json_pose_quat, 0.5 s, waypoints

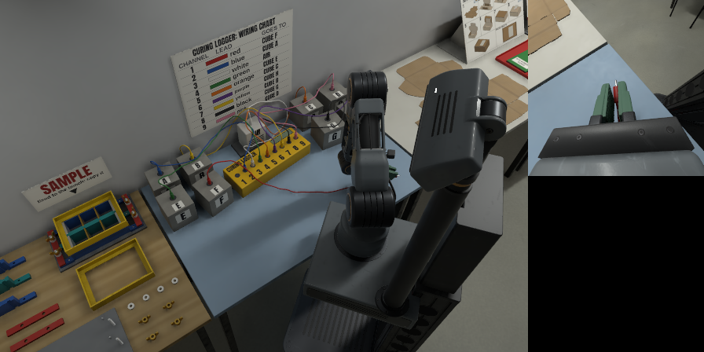R 9 -339 73, -78 -38 -49, -43 90 0, 11. Base. Camera 79 667 1242, 24 -57 -78, -94 -34 -4
{"arm": {"position": [0.009, -0.339, 0.073], "rotation": [0.490, 0.191, -0.843, 0.114], "gripper": 0.011}, "base": [0.000, 0.000, 0.000]}

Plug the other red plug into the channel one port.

{"arm": {"position": [0.110, -0.345, 0.212], "rotation": [0.395, 0.018, -0.904, 0.162], "gripper": 0.000}}
